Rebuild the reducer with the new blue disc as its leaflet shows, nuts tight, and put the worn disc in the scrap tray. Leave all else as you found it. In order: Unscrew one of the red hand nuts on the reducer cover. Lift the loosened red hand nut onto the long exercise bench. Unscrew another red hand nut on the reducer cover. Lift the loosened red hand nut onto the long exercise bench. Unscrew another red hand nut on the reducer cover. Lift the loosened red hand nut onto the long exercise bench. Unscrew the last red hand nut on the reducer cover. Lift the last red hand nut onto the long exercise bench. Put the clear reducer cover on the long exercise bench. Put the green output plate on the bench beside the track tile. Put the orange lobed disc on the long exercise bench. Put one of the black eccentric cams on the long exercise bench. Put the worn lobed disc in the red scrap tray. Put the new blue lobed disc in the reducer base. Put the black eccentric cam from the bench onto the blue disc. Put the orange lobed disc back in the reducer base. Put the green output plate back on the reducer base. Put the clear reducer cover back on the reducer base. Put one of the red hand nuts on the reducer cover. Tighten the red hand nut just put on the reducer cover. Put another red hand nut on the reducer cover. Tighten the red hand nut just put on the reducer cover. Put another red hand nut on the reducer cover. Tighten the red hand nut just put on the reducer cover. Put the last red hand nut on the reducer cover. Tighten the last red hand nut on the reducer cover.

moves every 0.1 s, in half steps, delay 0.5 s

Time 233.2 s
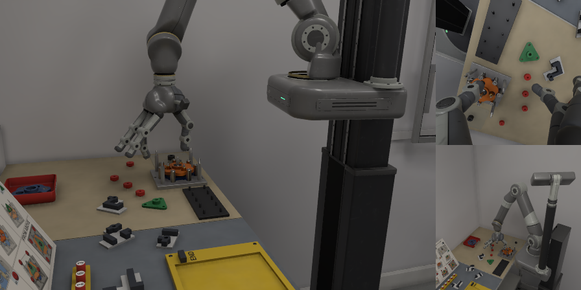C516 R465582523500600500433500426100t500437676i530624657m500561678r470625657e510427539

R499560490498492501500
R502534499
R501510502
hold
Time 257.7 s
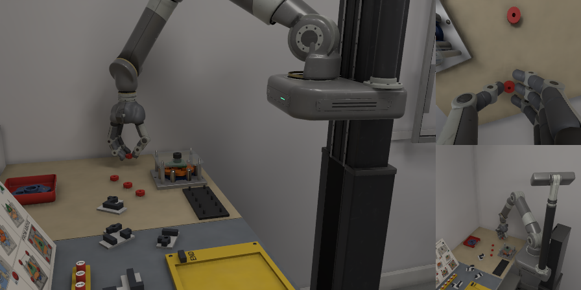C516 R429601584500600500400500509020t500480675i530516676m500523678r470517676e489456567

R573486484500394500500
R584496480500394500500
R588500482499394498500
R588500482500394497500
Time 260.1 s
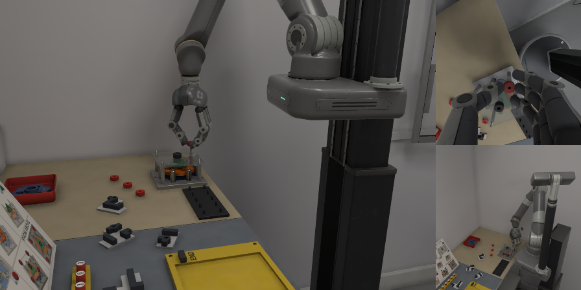C516 R480588573500600500598500481019t500480675i530516676m500523678r470516677e527433585

R500506500
R500508500
R500510500
hold
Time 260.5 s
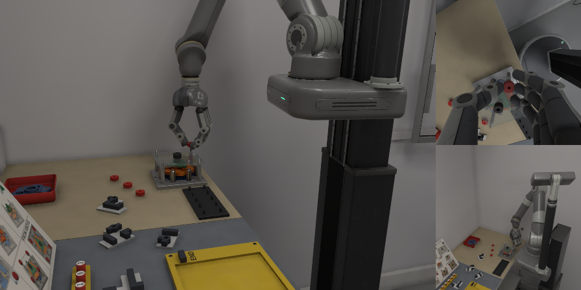C516 R481589573500600499598500481019t500479675i530516676m500522678r470516677e527433585

R500502500
hold
hold
R500500500501520502500t500508498i500498500r500499500
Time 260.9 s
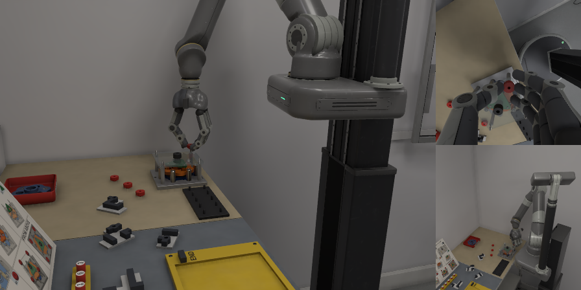C516 R481591574500600499598500481020t500479675i530516676m500522678r470516677e525435586

R497500500501544502500
R497500500500572500500t500508497m500489497
R498502501500598500500t500508497i500498500m500488497r500498499
R500502500500610500500
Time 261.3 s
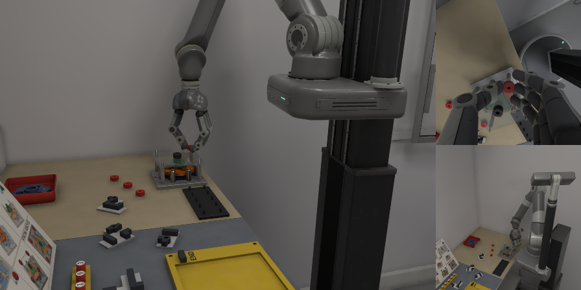C516 R481592573500600499598500481019t500479675i530516676m500521678r470516677e525435586

R500500500500612500500
R501500502500614500500
R500502500500614500500
R500502500500612500500
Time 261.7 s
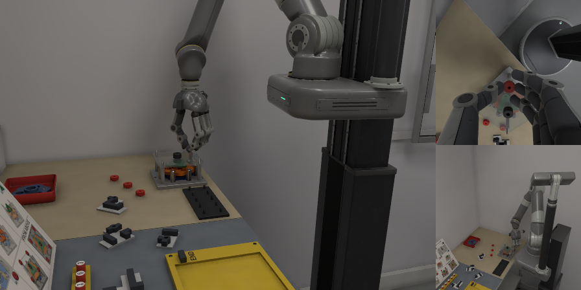C516 R481592574500600500575500434019t500480675i530514676m500522678r470515677e522433581

R500500500500612500500
R500500500500612500500
R500502500500612500500
R500502500500612500500
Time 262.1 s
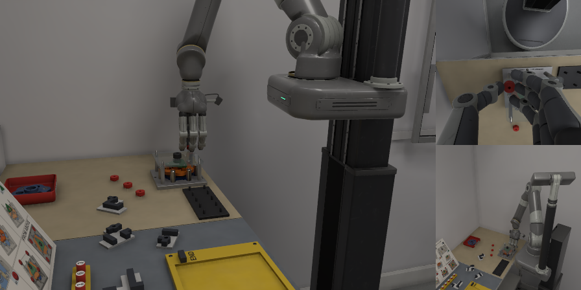C516 R481592574500600500498500400019t500480675i530513676m500522678r470513676e518431573

R500500500500610500500
R499500498500612500500
R499502498499612498500
R499502498499612498500
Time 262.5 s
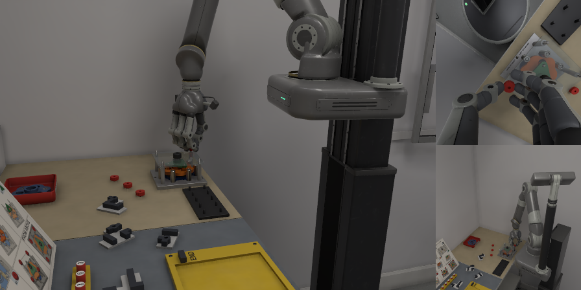C516 R481592573500600500430500429019t500480675i530513676m500522678r470513676e516430568

R499500498502612499500
R499500498502610499500
R500502500500610500500
R500502500500612500500
